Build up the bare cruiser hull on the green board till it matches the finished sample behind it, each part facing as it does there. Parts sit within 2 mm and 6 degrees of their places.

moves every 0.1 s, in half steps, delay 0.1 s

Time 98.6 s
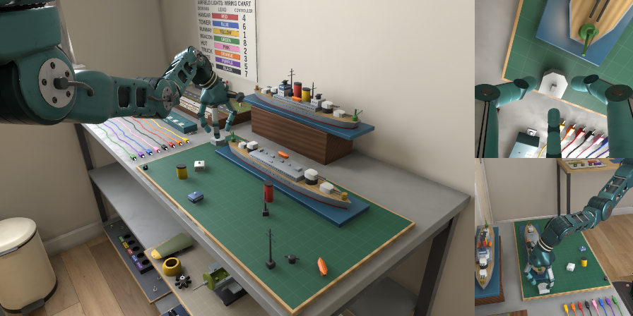C527 R477607513500600500414500450053t500465652i530517652m470517653e446556440

R502520499
R500528500t500503500i498499500m503498500
R500524500t500505500i496498500m505497500
R500514500
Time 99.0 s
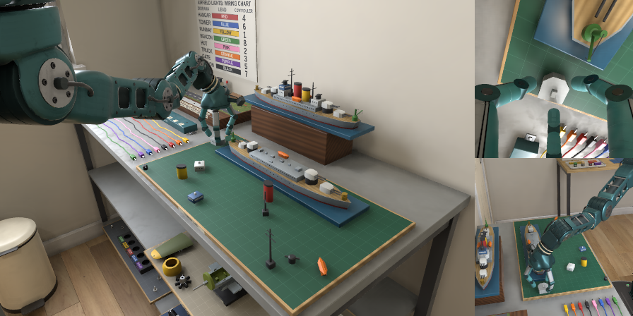C527 R477612513500600500414500450052t500466652i530517652m470517653e446557440

R500508500t500505500i496498500m505497500
Rt500505500i496498500m505497500
Rt500505500i496498500m505497500
Rt500501500i499500500m502499499
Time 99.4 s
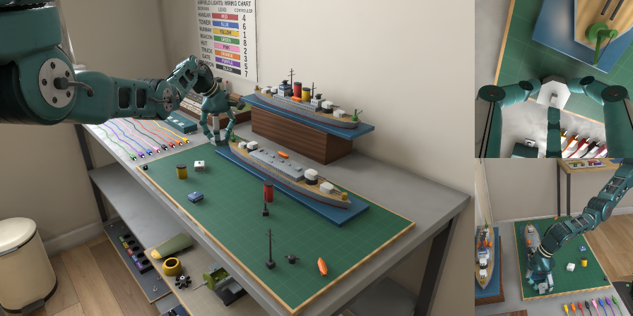C527 R477614513500600500414500450041t500472652i526515652m476514653e446557440

Rt500502499i497498499m504498498
hold
hold
hold
